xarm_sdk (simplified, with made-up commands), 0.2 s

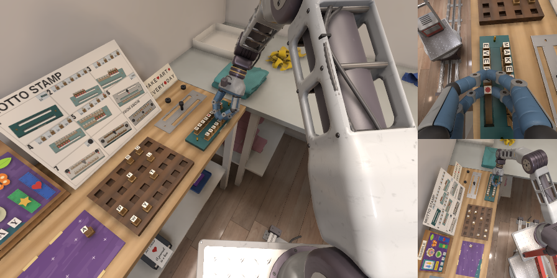R 809 168 41, -50 31 -81, 54 84 -1, 0, tips 18 -6 145, 18 4 146, -18 13 146, -18 -11 146. Base. Head 2 52. Camera 278 193 578, 61 2 -79, 4 -100 0
arm.set_servo_cartesian([808.7, 167.8, 40.5, -179.5, -36.0, 147.0])
arm.set_gripper_position(0)
arm.move_thumb(18.4, -6.0, 145.4)
arm.move_index(18.4, 4.2, 145.6)
arm.move_middle(-18.4, 12.7, 146.0)
arm.move_ring(-18.4, -11.4, 145.8)
base.move(0.0, 0.0, 0.0)
head.move(2.3, 52.1)

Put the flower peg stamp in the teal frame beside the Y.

arm.set_servo_cartesian([807.7, 168.8, 35.5, -179.6, -35.9, 147.0])
arm.set_gripper_position(4)
arm.move_thumb(18.4, -5.0, 144.4)
arm.move_index(18.4, 1.2, 143.6)
arm.move_middle(-18.4, 3.7, 144.0)
arm.move_ring(-18.4, -3.4, 143.8)
head.move(2.4, 52.1)
